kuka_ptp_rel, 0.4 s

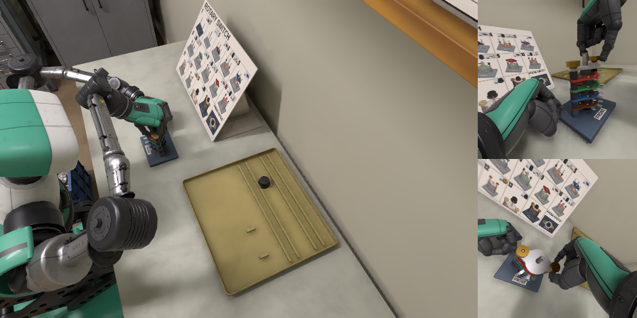R joints 154 20 -88 108 93 -96 94, 480 34 130, 0 0 -100, 99 -12 0, 13, tips 15 27 124, 16 66 125, 6 45 69, -10 42 61, -21 41 56. L joints 107 88 -84 129 141 -21 -21, 517 127 24, 6 -74 -67, -78 39 -49, 0, tips 21 -44 80, 18 -45 124, 6 -43 74, -10 -40 67, -22 -39 60. Torso joints 50. Base. Camera 432 -577 806, 27 51 -82, 89 -45 2

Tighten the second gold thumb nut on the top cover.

R: PTP_REL {A1 -0.01, A2 0.06, A3 0.02, A4 0.16, A5 0.02, A6 0.00, A7 0.10}
R: GRIP(8.3)
R: SET_thumb({thumb_x -17.1, thumb_y 7.1, thumb_z -0.1})
R: SET_index({index_x 15.0, index_y -6.3, index_z -0.3})
L: PTP_REL {A1 0.00, A2 -0.04, A3 0.00, A4 -0.02, A5 -0.06, A6 0.01, A7 0.06}
